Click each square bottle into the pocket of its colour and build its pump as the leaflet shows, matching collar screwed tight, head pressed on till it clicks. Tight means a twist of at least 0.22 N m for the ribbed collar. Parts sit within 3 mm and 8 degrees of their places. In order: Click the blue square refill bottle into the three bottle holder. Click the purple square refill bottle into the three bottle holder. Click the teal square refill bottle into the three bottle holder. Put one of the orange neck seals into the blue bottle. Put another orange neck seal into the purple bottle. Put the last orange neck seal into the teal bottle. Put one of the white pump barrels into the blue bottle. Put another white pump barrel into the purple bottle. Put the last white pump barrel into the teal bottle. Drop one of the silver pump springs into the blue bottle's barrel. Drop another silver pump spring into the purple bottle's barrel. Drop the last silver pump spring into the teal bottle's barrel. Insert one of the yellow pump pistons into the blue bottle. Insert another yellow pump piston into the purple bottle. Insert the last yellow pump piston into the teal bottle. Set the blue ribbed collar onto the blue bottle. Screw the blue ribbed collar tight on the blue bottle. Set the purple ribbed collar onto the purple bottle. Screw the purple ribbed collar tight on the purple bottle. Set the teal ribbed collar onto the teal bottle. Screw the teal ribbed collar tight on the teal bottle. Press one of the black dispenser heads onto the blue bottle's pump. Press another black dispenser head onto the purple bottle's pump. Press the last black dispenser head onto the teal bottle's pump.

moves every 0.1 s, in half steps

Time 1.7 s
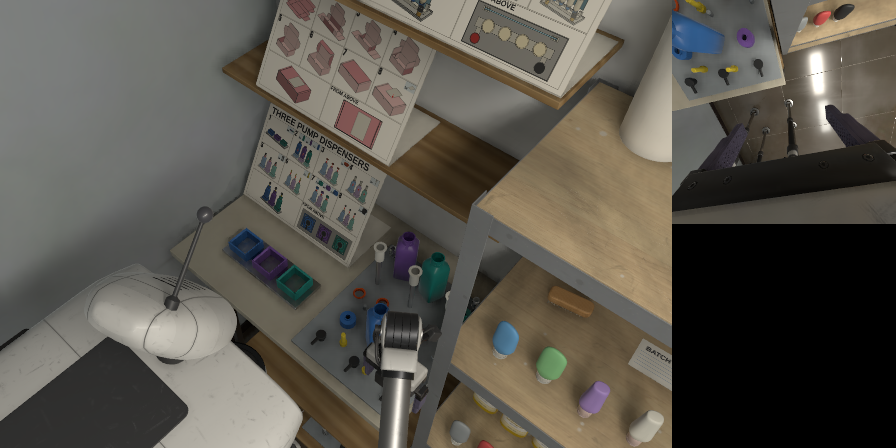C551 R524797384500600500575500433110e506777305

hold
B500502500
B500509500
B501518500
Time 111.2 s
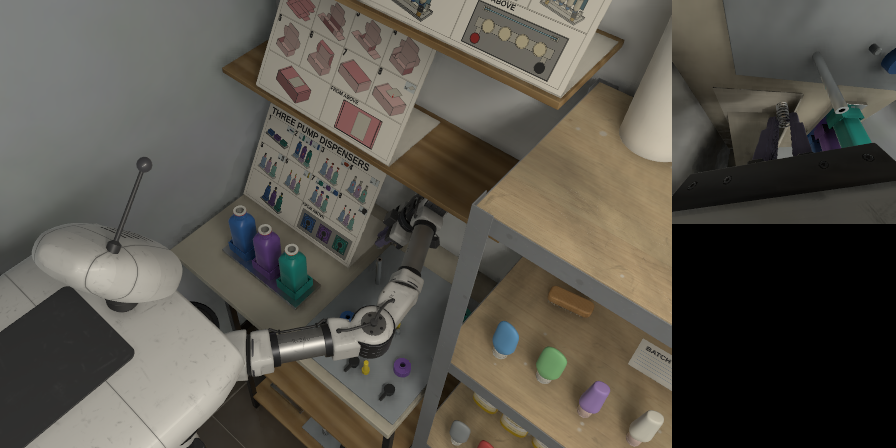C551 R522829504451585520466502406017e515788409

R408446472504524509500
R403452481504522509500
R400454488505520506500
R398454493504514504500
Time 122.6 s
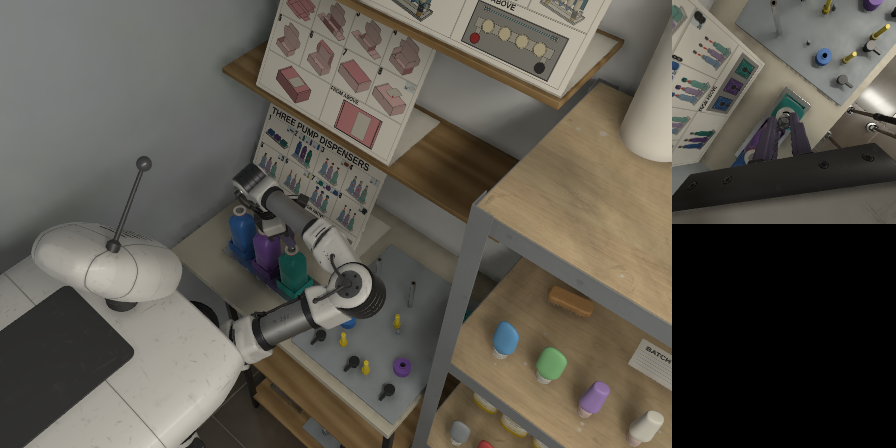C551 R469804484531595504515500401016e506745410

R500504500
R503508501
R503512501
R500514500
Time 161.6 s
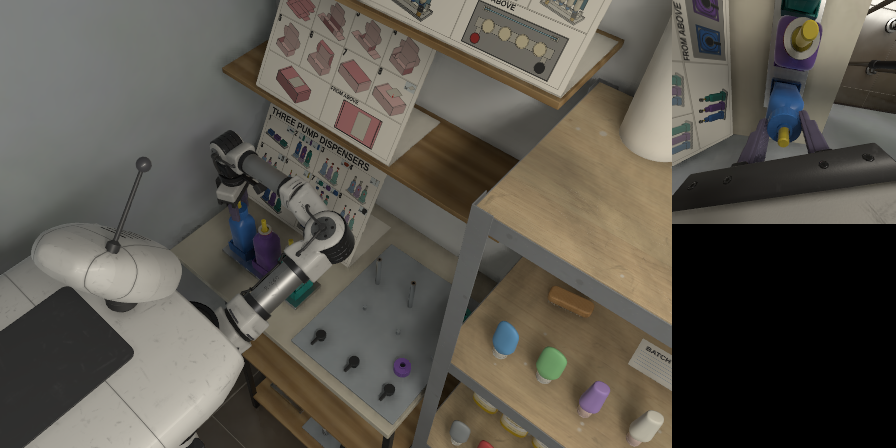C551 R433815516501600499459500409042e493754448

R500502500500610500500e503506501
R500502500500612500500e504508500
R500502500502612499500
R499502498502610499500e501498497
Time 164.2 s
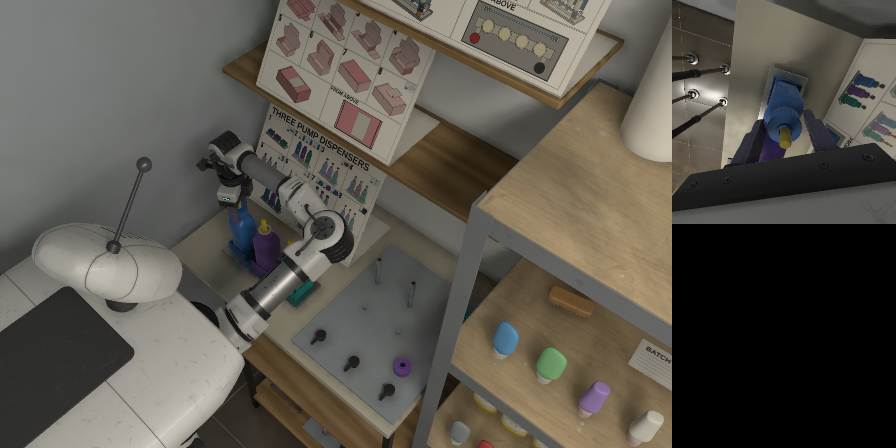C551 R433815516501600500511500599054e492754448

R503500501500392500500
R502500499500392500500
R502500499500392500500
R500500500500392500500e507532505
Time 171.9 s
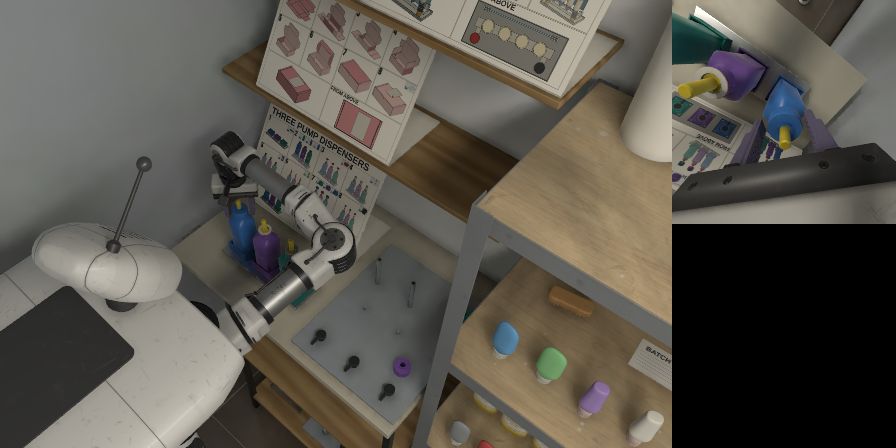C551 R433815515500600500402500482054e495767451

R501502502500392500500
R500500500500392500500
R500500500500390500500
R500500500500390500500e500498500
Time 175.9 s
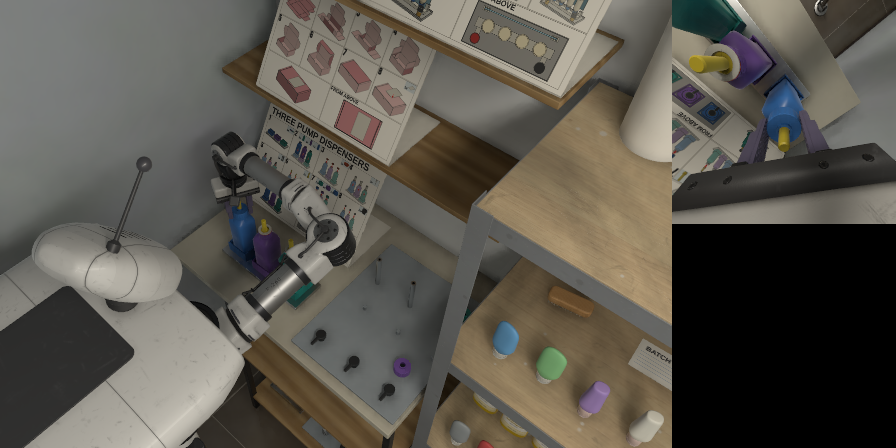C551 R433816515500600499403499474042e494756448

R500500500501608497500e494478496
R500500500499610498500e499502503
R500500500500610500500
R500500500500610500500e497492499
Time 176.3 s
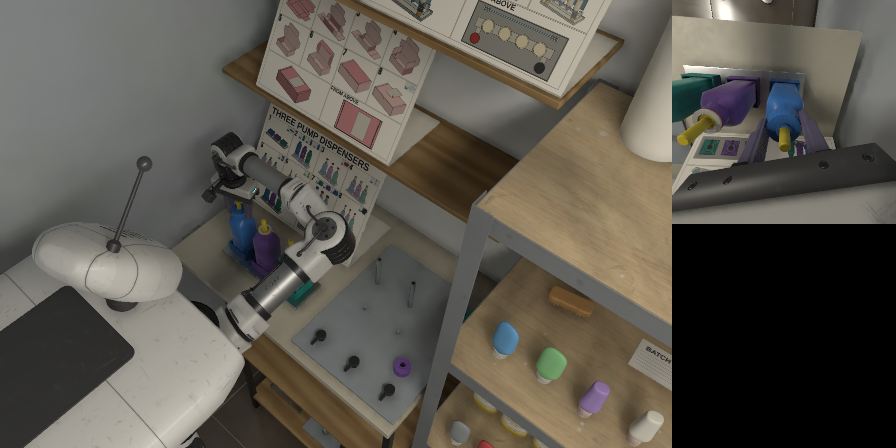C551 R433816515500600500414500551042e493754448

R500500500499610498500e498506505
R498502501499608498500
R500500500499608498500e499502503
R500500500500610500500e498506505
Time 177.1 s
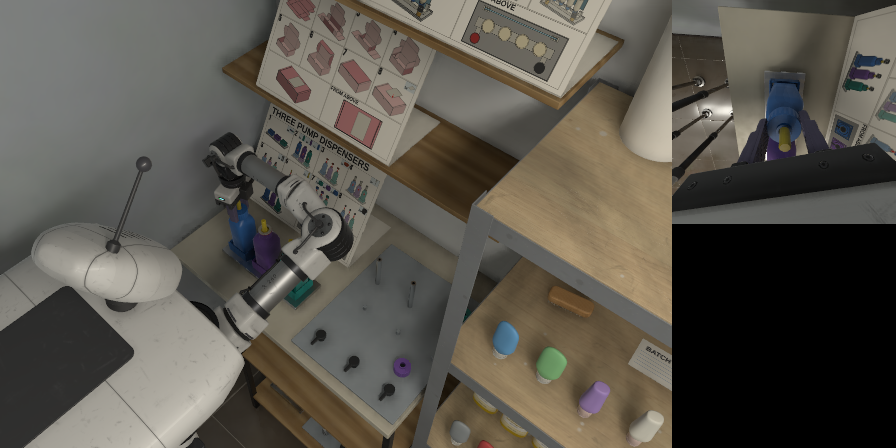C551 R433816516501600500548500588042e492751448

R500500500500524500500
hold
hold
hold
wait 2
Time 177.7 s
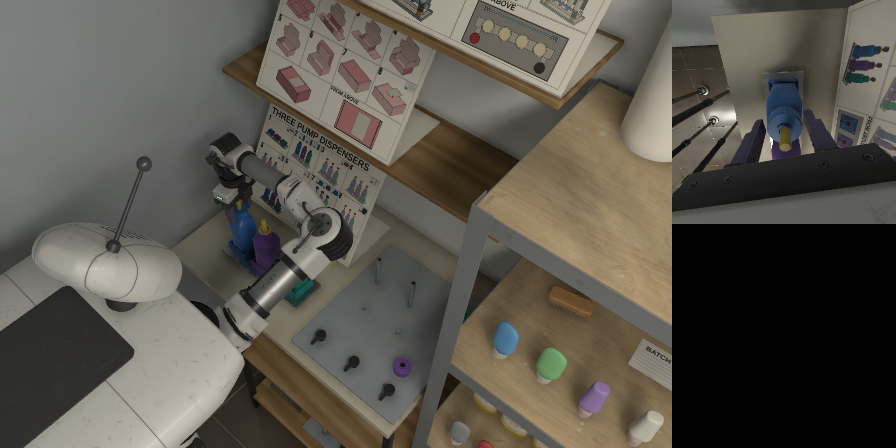C551 R433816516501600500552500585054e492750448

R500500500497456499500
R501500502497412499500
R501500502500392500500
R502500499500392500500
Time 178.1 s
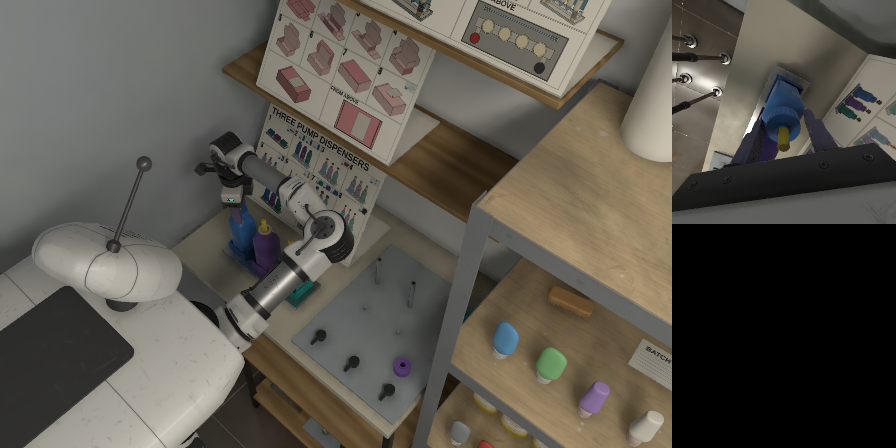C551 R433816516501600499494501600054e492754449

R501500497500392500500
R500500500500392500500
R501500502500390500500
R502500499500390500500e508530503
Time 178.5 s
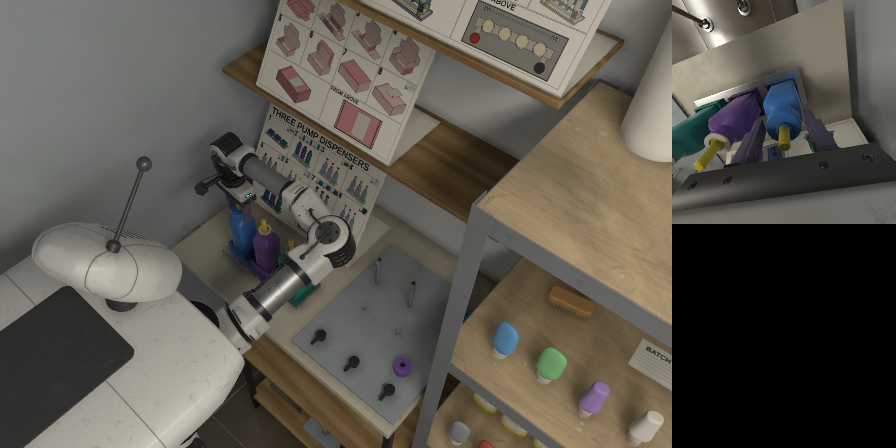C551 R433816516501600500424501565054e494759450

R502500499500390500500
R502502499500392500500
R501500502500392500500
R500500500500392500500
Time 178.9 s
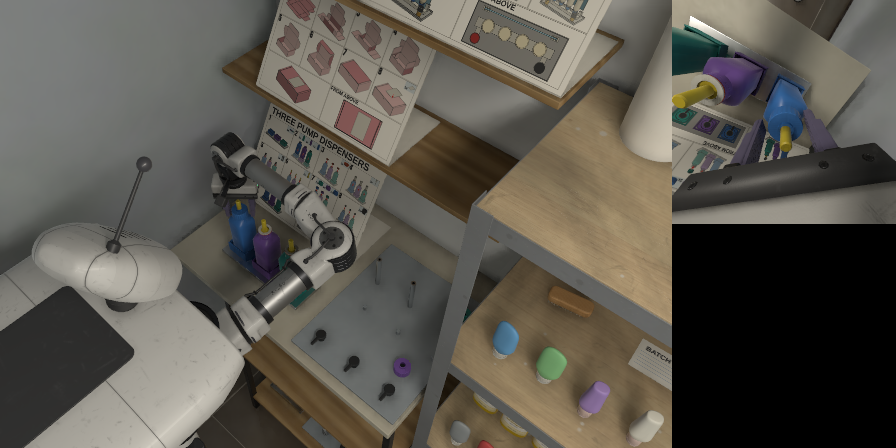C551 R433816516501600500400501502054e495765450

R500500500500390500500
R500500500500390500500
R501500502500392500500
R501500502500392500500e504526503
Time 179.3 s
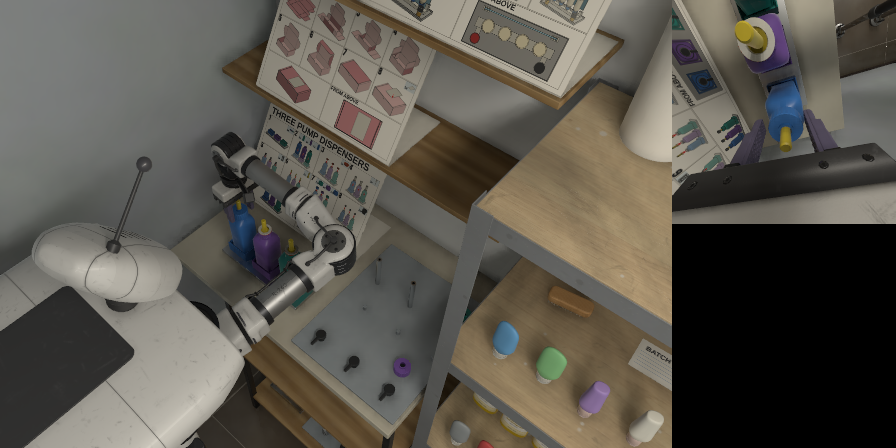C551 R433816516500600500436500423054e495768451

R500500500500390500500
R500500500500390500500
R498500501500392500500
R498500501500392500500e499486498
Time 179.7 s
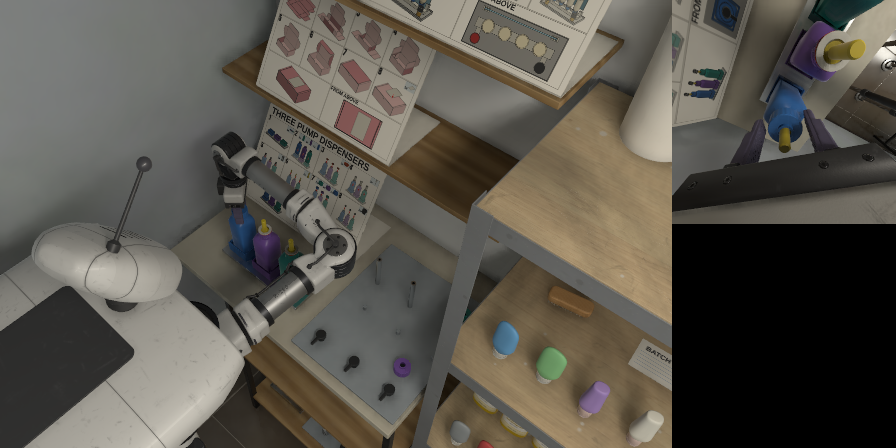C551 R433816516500600500511500401054e495773452

R498500501500390500500
R500500500500390500500
R500502500498390501500
R500500500500392500500e496490502
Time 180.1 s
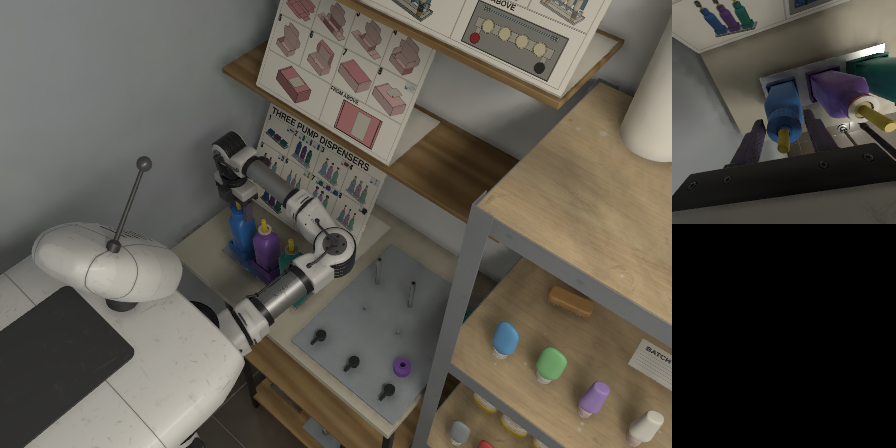C551 R433816516500600499579500439054e495772452

R498498501500392500500e500478496
R499498498500398500493
R500502500500434500500
R500502500
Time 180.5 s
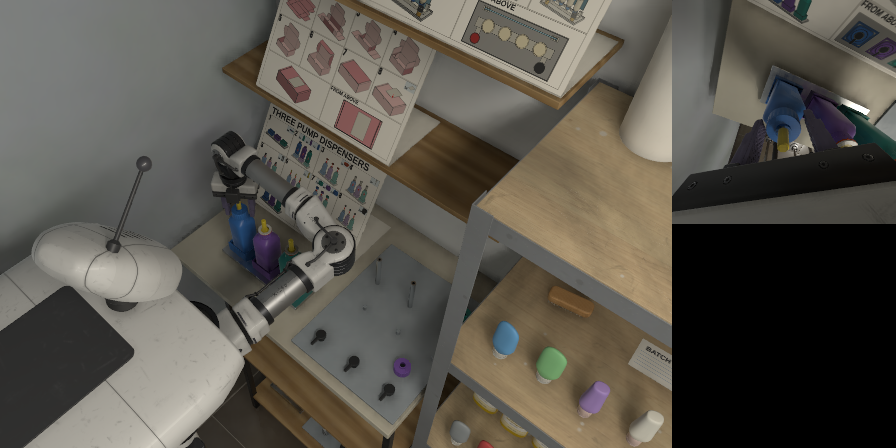C551 R433816516500600499600500491054e495770452

R500500500500496500504
R500498500500500500504
R500500500500500500504
hold
hold
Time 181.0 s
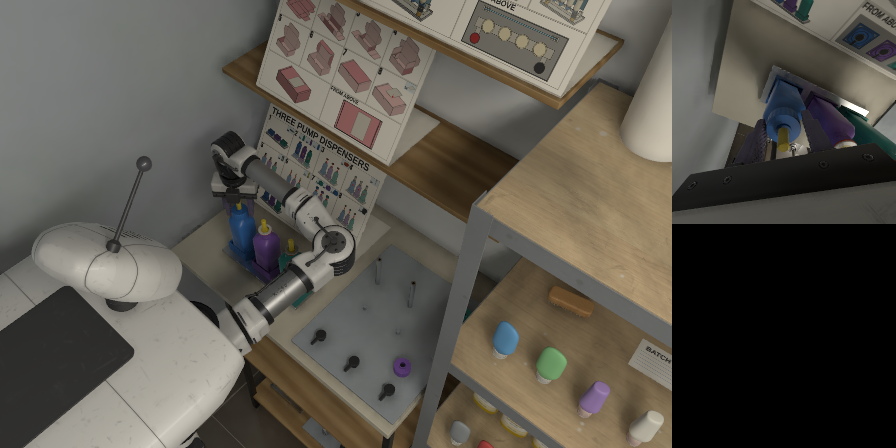C551 R433816516500600499600500493047e495771452

hold
R500500500500500500504
hold
hold
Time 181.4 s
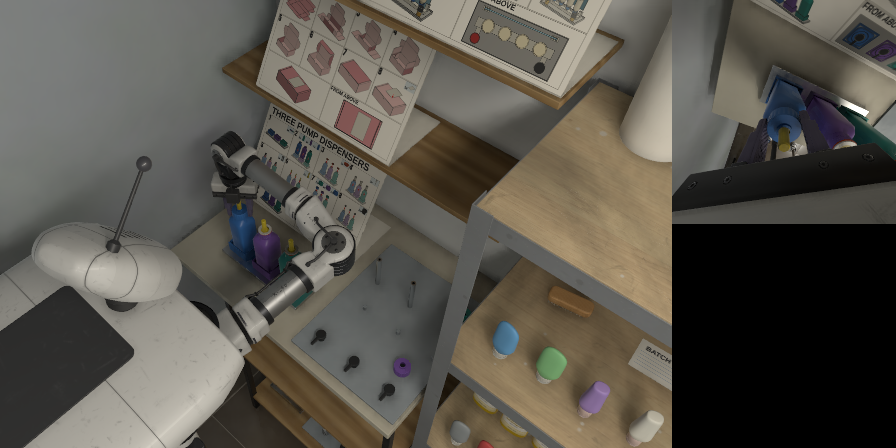C551 R433816516500600499600500493042e495771452

R500500500500508500500
R500500500500546500500
R500500500500584500500
R500502500500604500500
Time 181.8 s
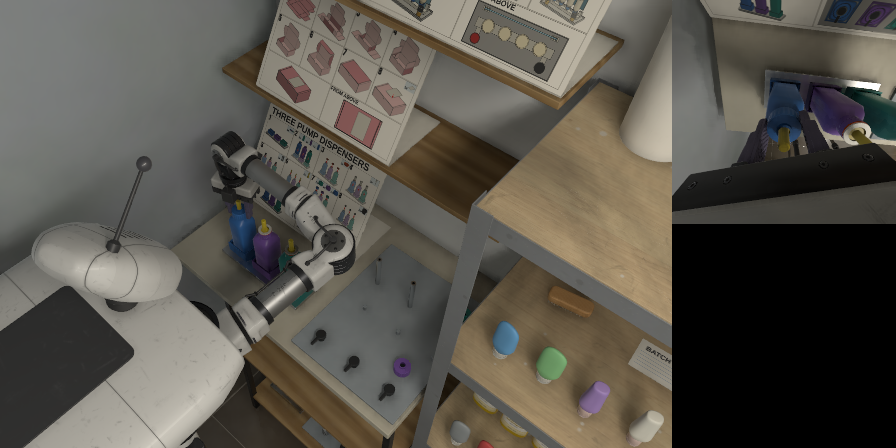C551 R433816516500600499589500454042e495769452

R501500502500608500500
R501500502500610500500
R500500500501610502500
R500500500503610501500
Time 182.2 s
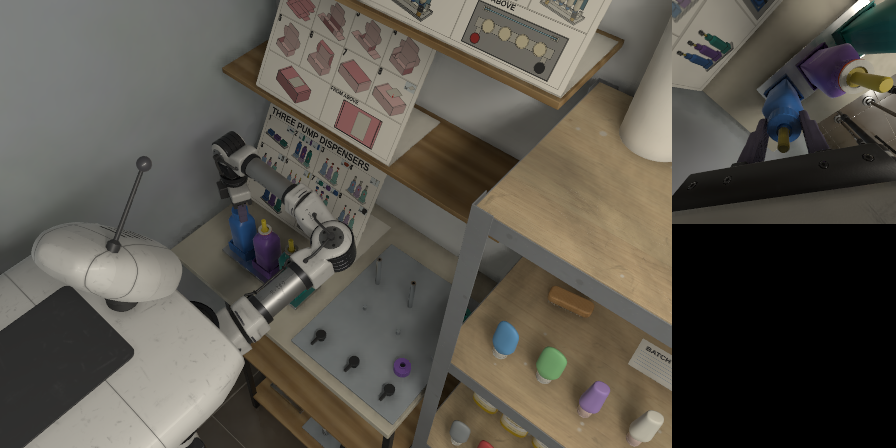C551 R433816516499600499538499407042e495765450

R500500500502610499500
R501502502502610499500
R501500502502608499500
R500500500502608499500
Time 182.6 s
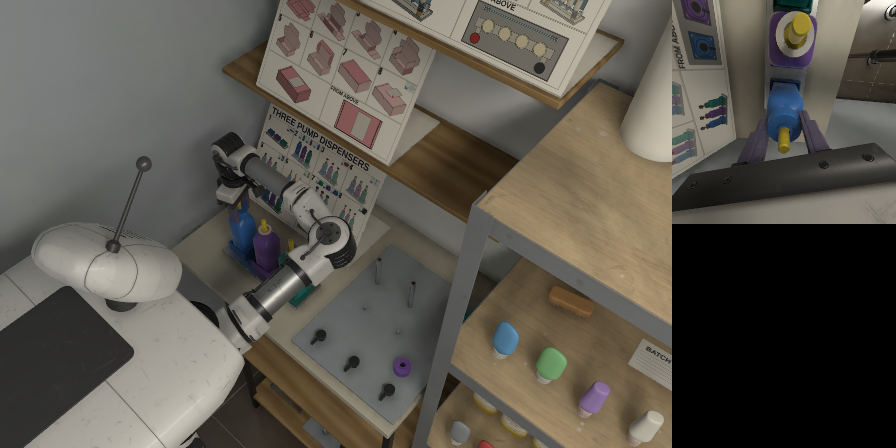C551 R433816516499600499451499413042e494760449

R500500500502610499500
R500500500502610499500
R500500500502610499500
R500502500501608497500e498500501
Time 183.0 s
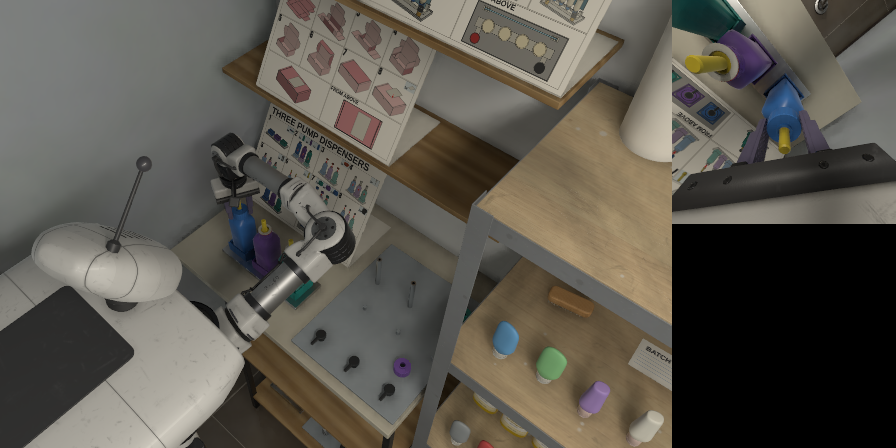C551 R433816516500600500403500474042e493754448

R500502500501608497500
R501500502500610500500e497492499
R501498502500610500500e500506504
R500500500499610498500
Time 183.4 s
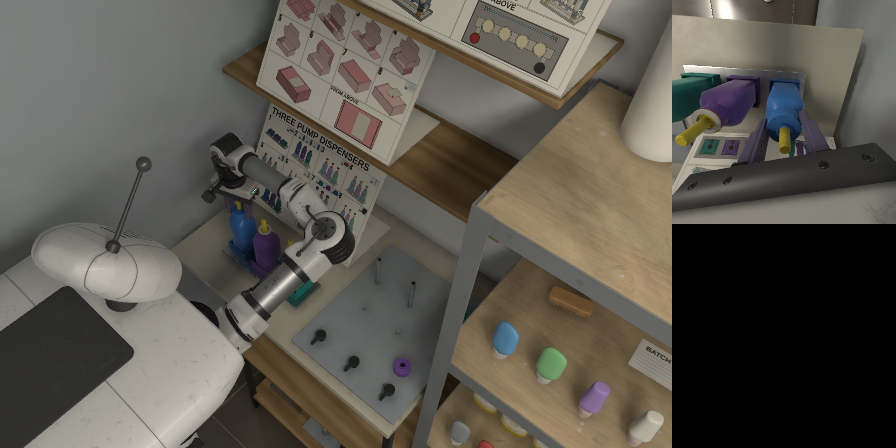C551 R433816516501600500414501551042e493754448

R500502500499610498500e496496502
R500500500500610500500e503508501
R500500500500610500500
R500500500500612500500e495484498
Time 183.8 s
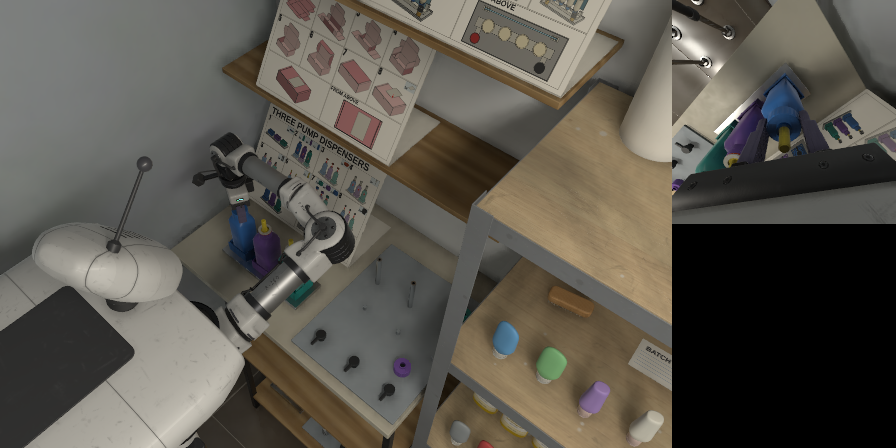C551 R433817516501600500475501597041e493754448

R498500501499612498500
R498500501500612500500
R500500500500604500500
R500500500500562500504
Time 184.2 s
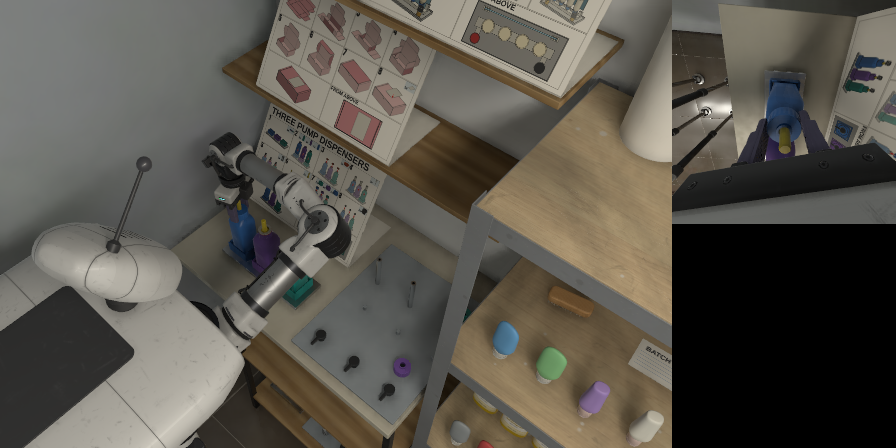C551 R433817516501600499547500588042e490748448

R500500500500520500500
R500504500500502500504
R500508500500500500514
R500510500500500500512
hold
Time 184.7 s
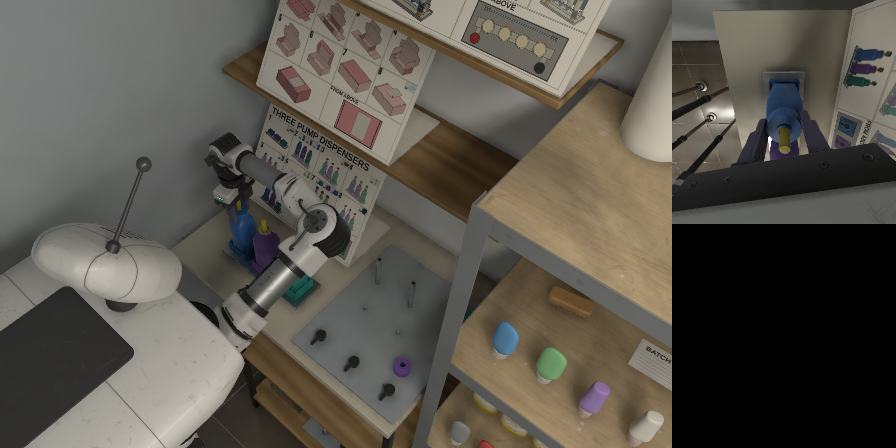C551 R433817516501600499549500587049e490748448

hold
R500498500
hold
hold
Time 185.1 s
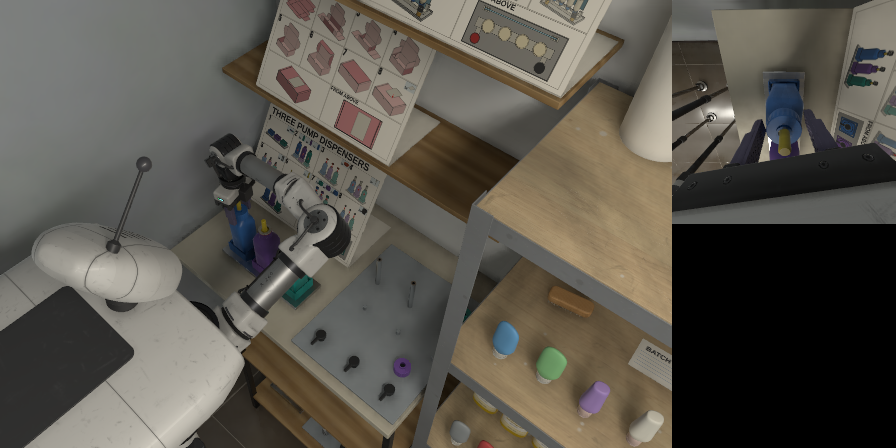C551 R433818516501600499549500587054e490748448

hold
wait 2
R500480500e502500499
R502456499500498500500e505506497
R514438493499486503500e517512485
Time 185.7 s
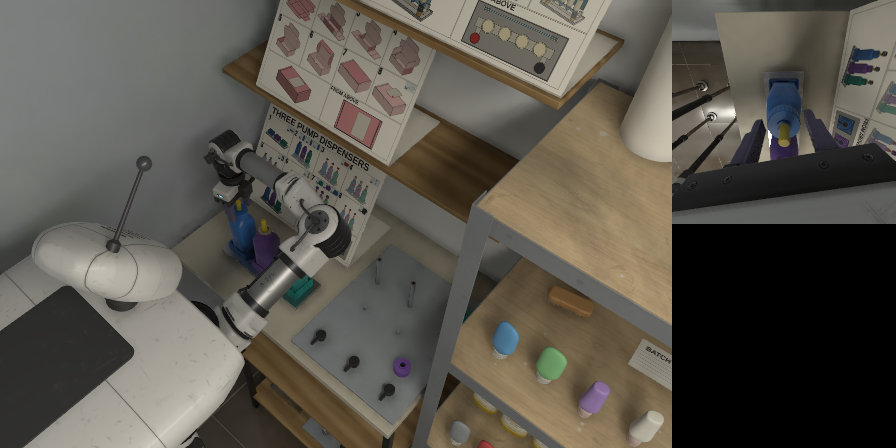C551 R433815516501600499549500587054e491748447

R532432484501472506500e525508470
R553438471499454507500e537506453
R571452458498442505500e541510444
R580472451498436501500e543518438
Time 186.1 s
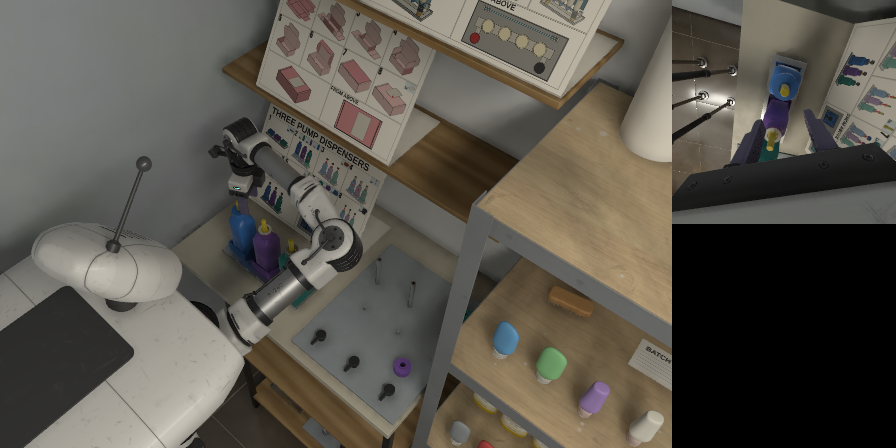C551 R443801510497600498520502598054e498750438

R586484448497434499504e542524436
R586494448498434496500
R587500445498434496500
R588508443498434496500
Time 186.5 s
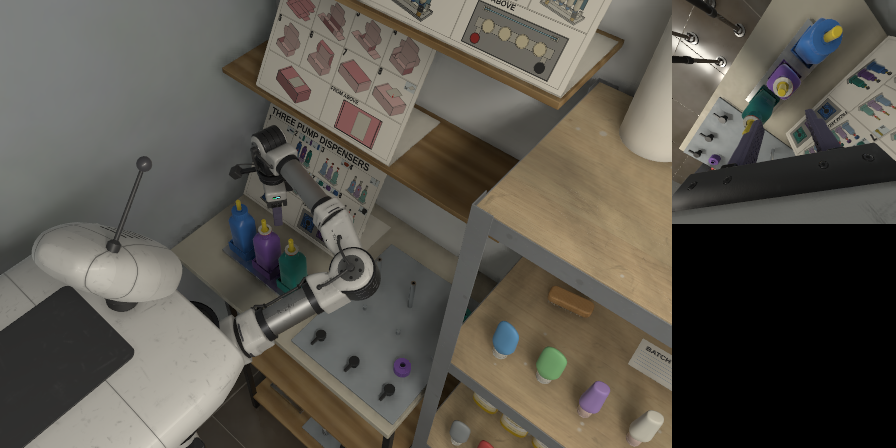C551 R461799499499600496472503596058e506756424

R587514441501434497500e526508413
R584520440501434497500e523510408
R580524437501434497500e516506407
R575528435501434497500e512512404
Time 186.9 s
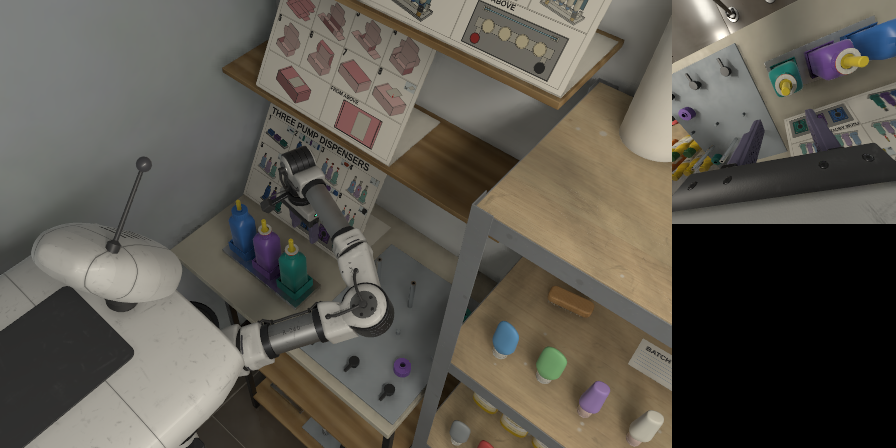C551 R479802486502600498431503572058e512759405

R571528435502436499500e509520406
R566528435500436500500e501510408
R563530435500434500500e497516410
R562532435500434500500
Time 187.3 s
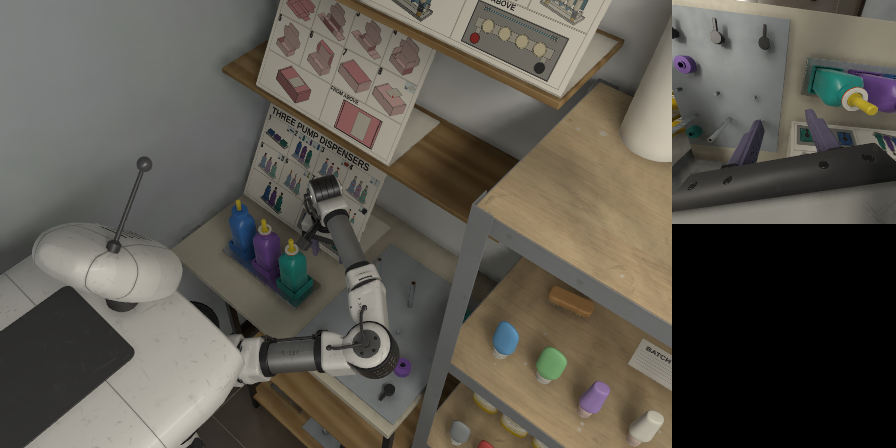C551 R493809473503600500405503532058e512762385

R561532434500434500500
R559532435500434500500
R557532435500434500500e483524426
R556532434498434501500e478508428
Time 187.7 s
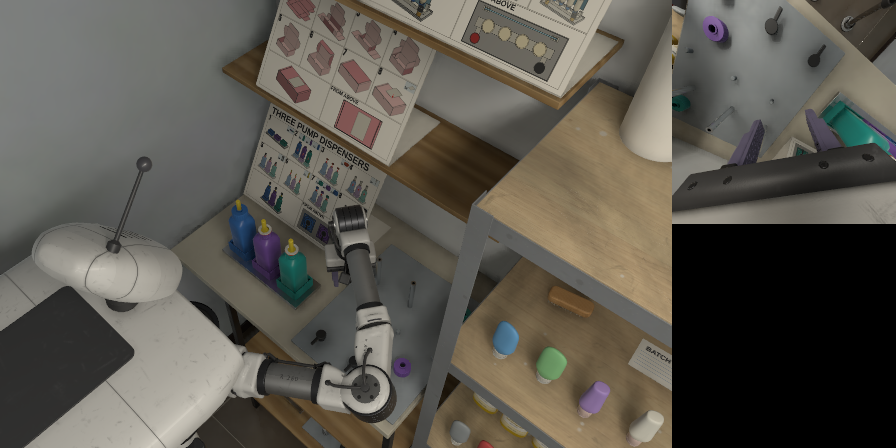C551 R506815459502600501401502484058e510771369

R558532433498434501500e477516431
R556534434498434501500
R556536434498434501500
R556538434500434500500
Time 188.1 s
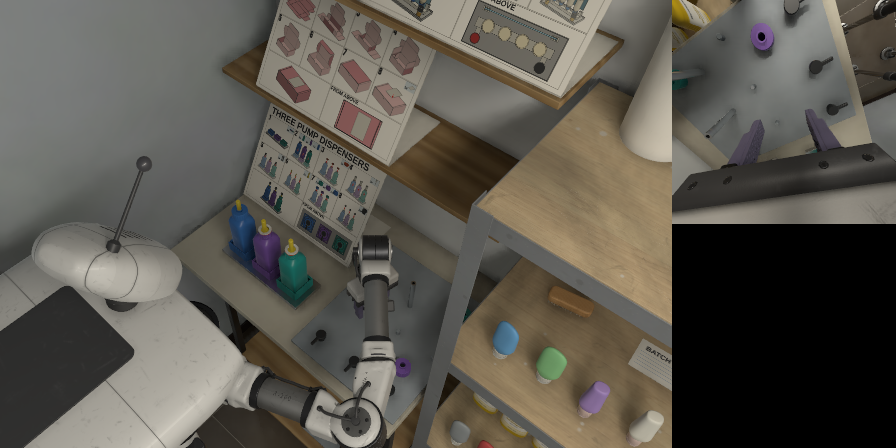C551 R518823445500600501420501440058e506776355

R556540434500434500500
R556546434497434499500
R555552436497436499500
R551566441498440501500
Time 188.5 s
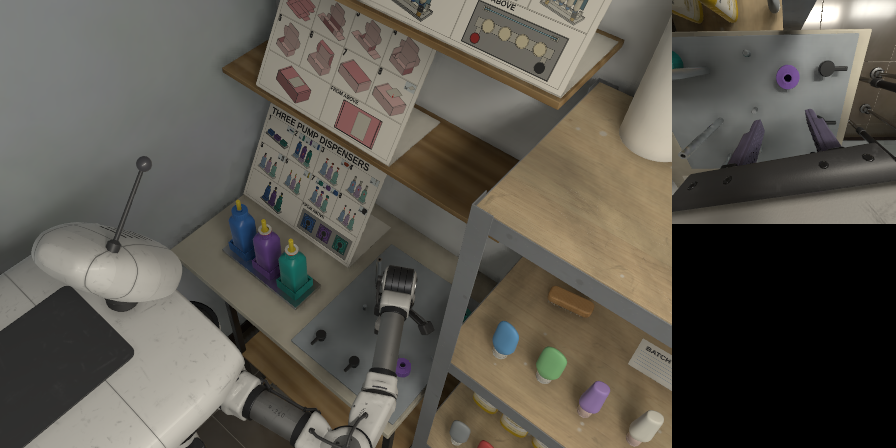C551 R530832431499600500456500410058e500784346

R542574450500450500500
R527566469499468498500
R512546487499486498500
R503524496
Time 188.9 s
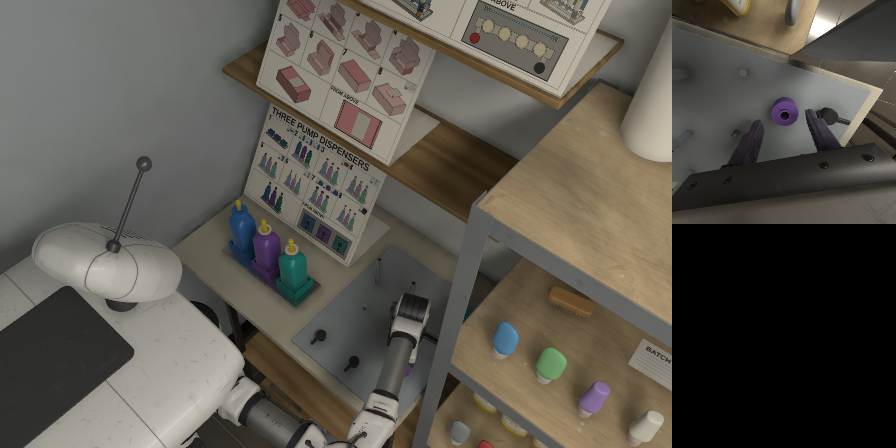C551 R536846424499600500480500402058e497790342

hold
hold
hold
hold
R501510502500498500500
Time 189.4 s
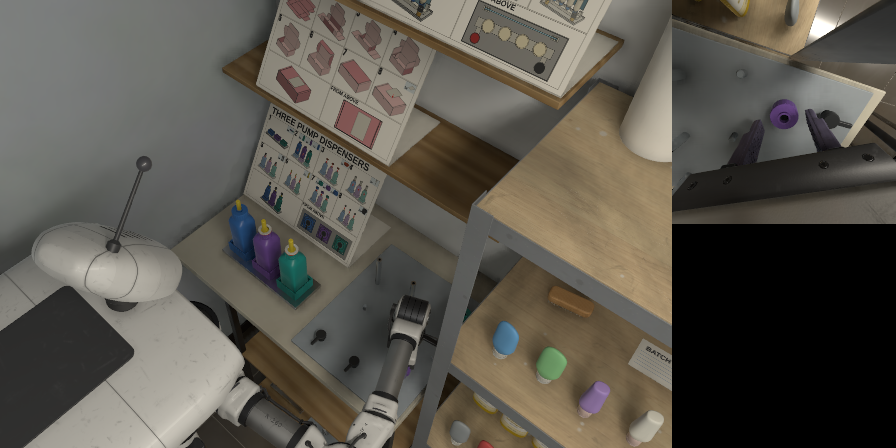C551 R536847424499600500480500402058e497790342

R499522503
R498532501
R500534500
R500526500
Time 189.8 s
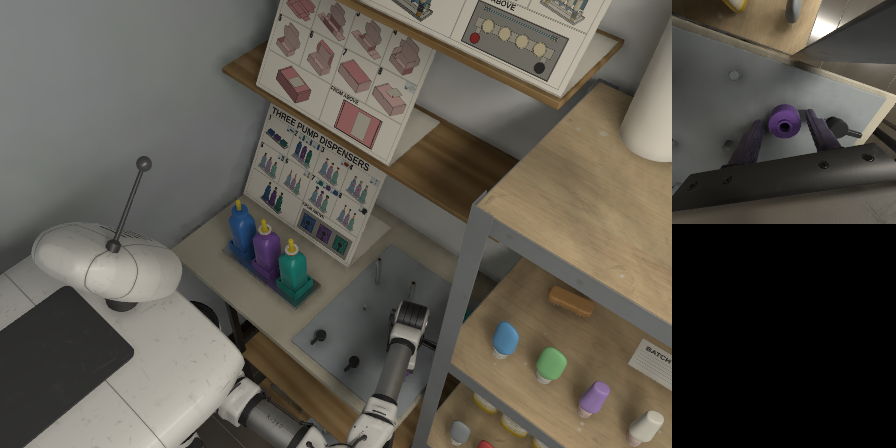C551 R536853424499600500481500402058e497793342

R500516500
R500508500
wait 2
R500500500500500500493
hold
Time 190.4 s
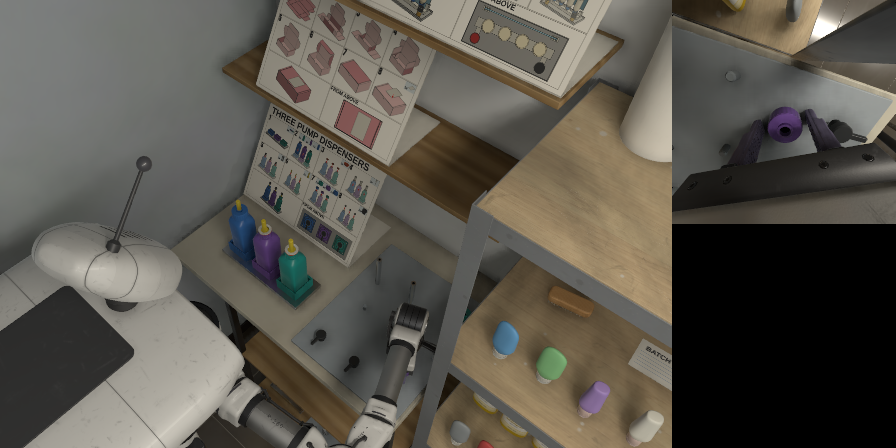C551 R536855424499600500481500402058e497794342

hold
hold
R500500500500500500493
hold
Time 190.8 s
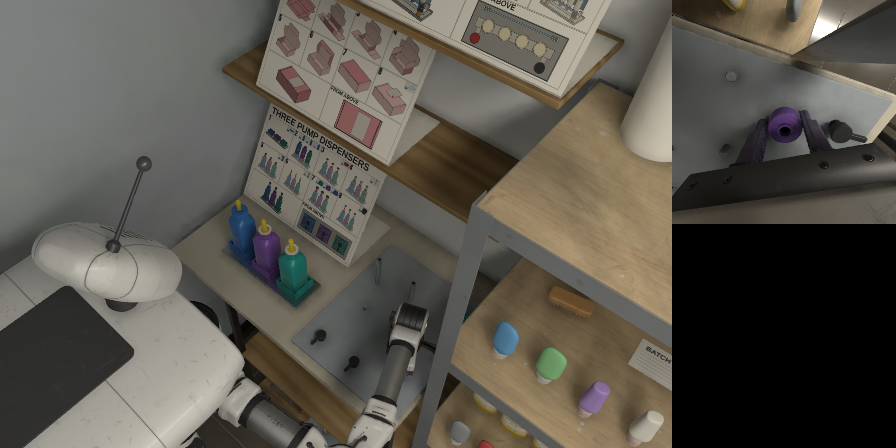C551 R536855424499600500481500402044e497794342

R500500500500500500493
hold
R500500500500500500493
hold
hold
R500500500500500500504
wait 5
R498476501
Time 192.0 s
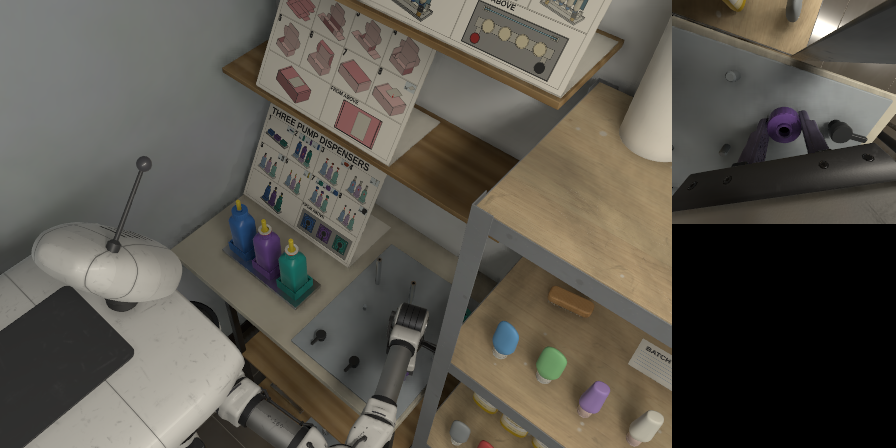C551 R536855424499600500481500402041e497794342

R495452507500496500500e504484503
R478428522500486500500
R459418539500478500500
R445420550500470500500
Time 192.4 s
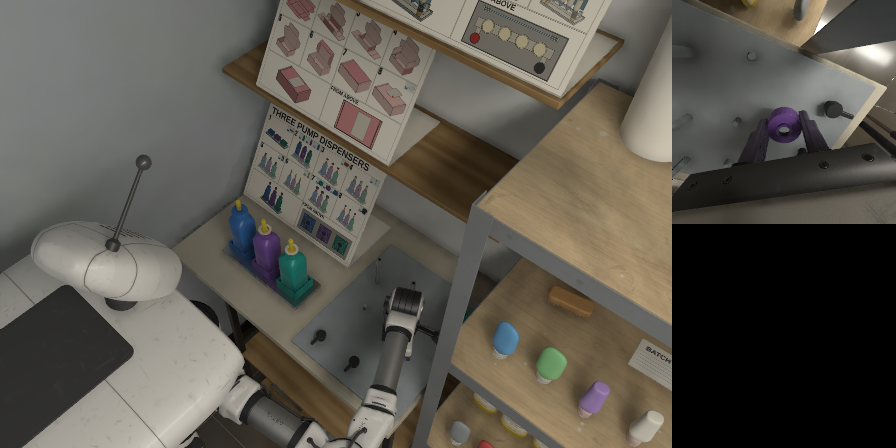C551 R531841428500600500490500401041e499788344

R437428556500466500500
R432434561500464500500
R429438565500462500500
R428442565501460502500e526454552
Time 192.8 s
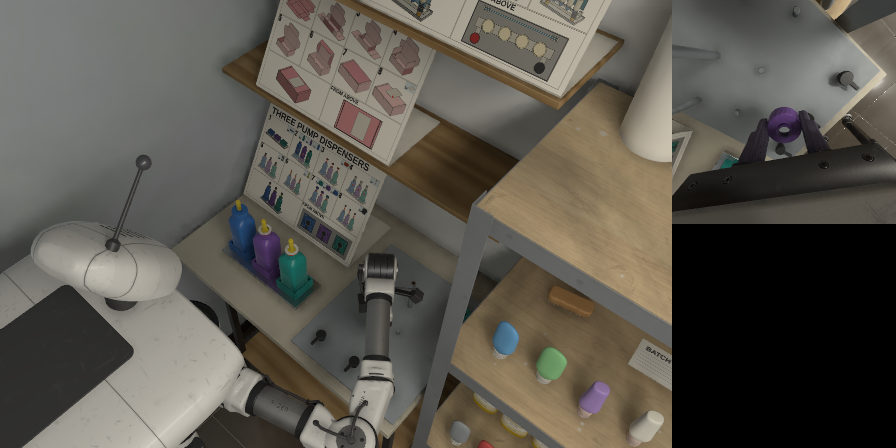C551 R517827441500600500516500401041e504780352

R426446566501460502500e522438558
R424446567500460500500e522444567
R424446567500460500500e523460573
R424448567499460503500
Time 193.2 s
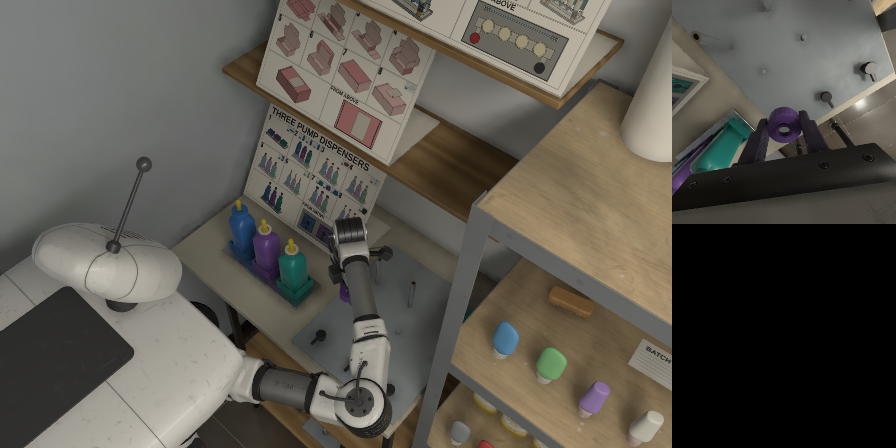C551 R501815455500600500544500410041e509769366

R424450567499460503500
R425450569500460500500
R425452569500460500500
R423454570501460502500
